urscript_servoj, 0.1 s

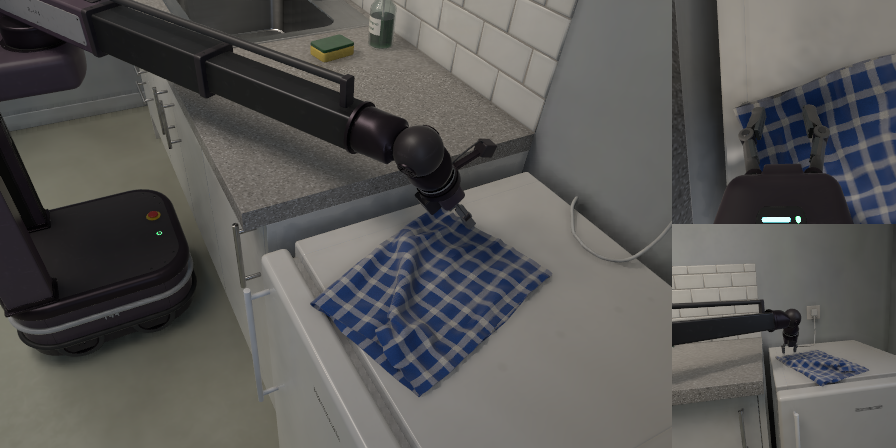R joints 62 286 286 32 -75 112, 657 -925 887, 57 2 -82, 4 -100 1, 42. Torso joints 548. Camera 152 -1450 1473, 34 67 -66, 90 -43 3
servoj([1.0792, 0.286, 0.286, 0.5510, -1.3142, 1.9519])
rq_move(104)
set_torso([0.548])

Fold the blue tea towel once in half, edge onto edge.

servoj([1.0763, 0.282, 0.282, 0.5246, -1.2092, 2.1233])
rq_move(213)
